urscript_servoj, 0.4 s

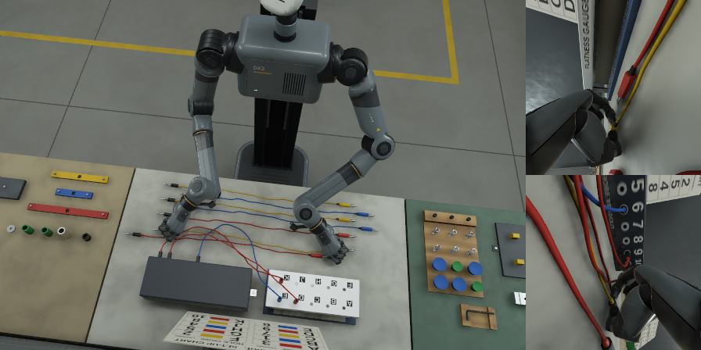R joints 0 16 -18 89 -48 -58 30, 563 -351 7, 13 -71 -69, 98 -1 20, 1, tips 16 33 107, 25 56 109, 6 44 65, -13 42 57. L joints 28 37 -62 86 -14 -97 66, 558 295 7, -9 71 -70, -93 -31 -19, 1, tips 17 -33 107, 25 -57 109, 6 -44 64, -13 -41 58. Torso joints 730. Base. Camera 965 23 1394, -44 -3 -90, -12 99 3
servoj([-0.0057, 0.2739, -0.3198, 1.5552, -0.8459, -1.0065, 0.5231]) # right
rq_move(252) # right
set_thumb([0.016, 0.033, 0.107]) # right
set_index([0.025, 0.056, 0.109]) # right
set_middle([0.006, 0.044, 0.065]) # right
set_ring([-0.013, 0.042, 0.057]) # right
servoj([0.4914, 0.6489, -1.0794, 1.5050, -0.2461, -1.6945, 1.1473]) # left
rq_move(251) # left
set_thumb([0.017, -0.033, 0.107]) # left
set_index([0.025, -0.057, 0.109]) # left
set_middle([0.006, -0.044, 0.064]) # left
set_ring([-0.013, -0.041, 0.058]) # left
set_torso([0.730])
set_base([0.000, 0.000, 0.0000])

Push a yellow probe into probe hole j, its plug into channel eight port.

servoj([-0.0288, 0.3447, -0.3305, 1.7087, -0.6949, -0.9768, 0.2968]) # right
rq_move(255) # right
set_thumb([0.018, 0.043, 0.103]) # right
set_index([0.024, 0.046, 0.103]) # right
set_middle([0.006, 0.045, 0.064]) # right
set_ring([-0.013, 0.043, 0.057]) # right
servoj([0.4920, 0.6637, -0.9429, 1.6385, -0.1783, -1.7059, 1.1447]) # left
rq_move(255) # left
set_thumb([0.018, -0.037, 0.106]) # left
set_index([0.025, -0.053, 0.107]) # left
set_middle([0.006, -0.045, 0.063]) # left
set_ring([-0.013, -0.042, 0.057]) # left
set_base([0.000, 0.000, 0.0001])
